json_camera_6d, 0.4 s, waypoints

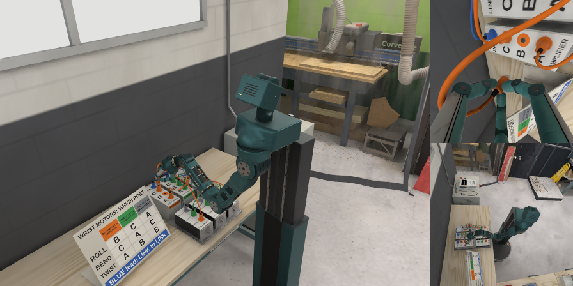R -297 190 1763, -60 66 46, 29 71 -64, 14, tips 0 -18 152, 9 5 148, -16 9 152. Base. Camera 1252, -2 -88 -48
{"arm": {"position": [-0.297, 0.190, 1.763], "rotation": [0.744, 0.249, 0.620, 0.293, 0.712, -0.638], "gripper": 0.014, "thumb": [0.000, -0.018, 0.152], "index": [0.009, 0.005, 0.148], "middle": [-0.016, 0.009, 0.152]}, "base": [0.000, 0.000, 0.000]}

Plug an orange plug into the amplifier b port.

{"arm": {"position": [-0.292, 0.190, 1.772], "rotation": [0.750, 0.238, 0.616, 0.297, 0.712, -0.636], "gripper": 0.000, "thumb": [0.000, -0.010, 0.148], "index": [0.009, 0.006, 0.148], "middle": [-0.006, 0.004, 0.148]}, "base": [0.000, 0.000, 0.000]}
